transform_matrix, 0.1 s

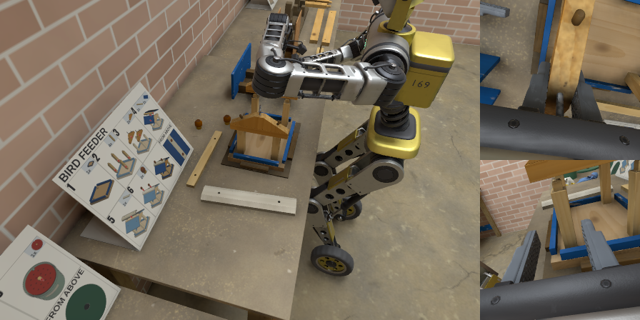R 323 -14 109, -9 100 -1, 100 9 0, 48. L 377 86 196, 1 0 -100, -9 100 0, 24. Base. Camera 135 1004 794, 26 -64 -72, -93 -37 0
right matrix: 0.000 0.996 -0.094 0.323 0.010 0.094 0.996 -0.014 1.000 0.000 -0.010 0.109; gripper: 0.048
left matrix: -0.996 -0.088 0.005 0.377 -0.088 0.996 -0.004 0.086 -0.005 -0.004 -1.000 0.196; gripper: 0.024
base: 0.000 0.000 0.000

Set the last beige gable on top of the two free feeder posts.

right matrix: 0.000 0.996 -0.094 0.322 0.010 0.094 0.996 -0.014 1.000 -0.001 -0.010 0.108
left matrix: -0.995 -0.096 0.002 0.376 -0.096 0.995 0.005 0.086 -0.002 0.004 -1.000 0.195; gripper: 0.000
